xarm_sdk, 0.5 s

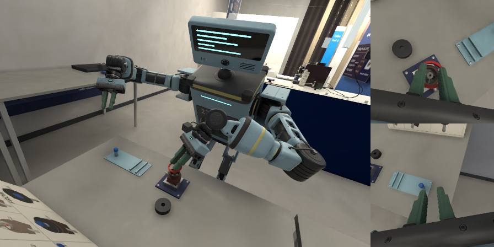R 573 -312 197, 53 41 -74, 60 -80 -1, 19. L 566 63 101, 50 -33 -80, -55 -83 0, 22. Base. Camera 947 310 486, -77 -46 -44, -57 81 13
right.set_servo_cartesian([573.2, -312.1, 197.3, -179.5, -42.2, 36.5])
right.set_gripper_position(144)
left.set_servo_cartesian([565.6, 63.5, 101.3, -179.9, -36.7, -33.8])
left.set_gripper_position(167)
base.move(0.0, 0.0, 0.0)

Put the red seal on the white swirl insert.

right.set_servo_cartesian([573.3, -312.0, 197.2, -179.4, -42.2, 36.5])
left.set_servo_cartesian([566.2, 63.7, 80.4, -179.8, -36.2, -33.8])
left.set_gripper_position(188)
base.move(0.1, 0.0, 0.0)
